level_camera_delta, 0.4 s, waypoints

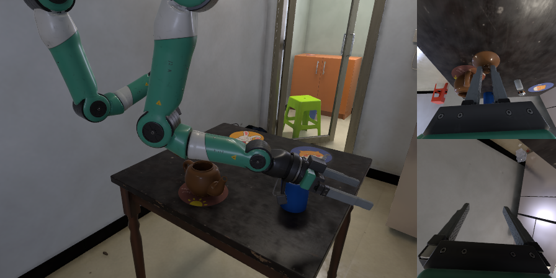R 339 358 532, 94 31 -16, 17 0 99, 80. L -97 403 912, 37 90 -23, 54 0 84, 19. Base. Camera 1245, 0 39 92, 100 0 0

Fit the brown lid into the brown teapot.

R500499500500500500500 L510460482499503500481 B500500500
